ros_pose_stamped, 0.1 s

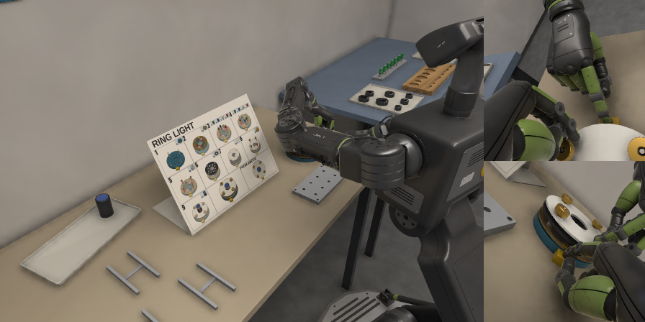R 414 -97 842, 27 19 -95, 78 54 33, 0, tips 33 78 94, 29 111 121, 5 40 64, -10 38 59, -22 38 55. L 502 -65 903, -2 0 -100, 48 88 -1, 0, tips 17 -65 112, 24 -44 121, 5 -55 124, -10 -43 56, -22 -42 51. Base. Camera -379 850 1614, 71 -44 -55, -54 -84 -2
right_pose: {position: {x: 0.4142, y: -0.0971, z: 0.8419}, orientation: {x: 0.457, y: 0.874, z: 0.146, w: 0.076}}
right_gripper: {position: 0.0000}
right_thumb: {thumb_x: 0.0331, thumb_y: 0.0781, thumb_z: 0.0942}
right_index: {index_x: 0.0293, index_y: 0.1106, index_z: 0.1213}
right_middle: {middle_x: 0.0054, middle_y: 0.0405, middle_z: 0.0642}
right_ring: {ring_x: -0.0098, ring_y: 0.0376, ring_z: 0.0585}
right_little: {little_x: -0.0221, little_y: 0.0376, little_z: 0.0547}
left_pose: {position: {x: 0.5018, y: -0.0647, z: 0.9034}, orientation: {x: -0.246, y: -0.969, z: 0.001, w: 0.011}}
left_gripper: {position: 0.0000}
left_thumb: {thumb_x: 0.0166, thumb_y: -0.0648, thumb_z: 0.1115}
left_index: {index_x: 0.0239, index_y: -0.0438, index_z: 0.1209}
left_middle: {middle_x: 0.0051, middle_y: -0.0546, middle_z: 0.1239}
left_ring: {ring_x: -0.0105, ring_y: -0.0426, ring_z: 0.0556}
left_little: {little_x: -0.0219, little_y: -0.0419, little_z: 0.0507}
base: {forward: 0.0000, left: 0.0000, turn_left: 0.000}

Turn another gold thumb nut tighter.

right_pose: {position: {x: 0.4115, y: -0.0968, z: 0.8335}, orientation: {x: 0.455, y: 0.878, z: 0.131, w: 0.069}}
right_thumb: {thumb_x: 0.0327, thumb_y: 0.0778, thumb_z: 0.0949}
right_index: {index_x: 0.0293, index_y: 0.0956, index_z: 0.1253}
right_ring: {ring_x: -0.0098, ring_y: 0.0380, ring_z: 0.0592}
right_little: {little_x: -0.0219, little_y: 0.0377, little_z: 0.0546}
left_pose: {position: {x: 0.5061, y: -0.0606, z: 0.9033}, orientation: {x: -0.241, y: -0.971, z: -0.002, w: 0.010}}
left_gripper: {position: 0.0002}
left_thumb: {thumb_x: 0.0176, thumb_y: -0.0558, thumb_z: 0.1165}
left_index: {index_x: 0.0219, index_y: -0.0468, index_z: 0.1219}
left_middle: {middle_x: 0.0051, middle_y: -0.0476, middle_z: 0.1199}
left_ring: {ring_x: -0.0105, ring_y: -0.0426, ring_z: 0.0586}
left_little: {little_x: -0.0209, little_y: -0.0409, little_z: 0.0527}
base: {forward: 0.0001, left: 0.0001, turn_left: 0.000}
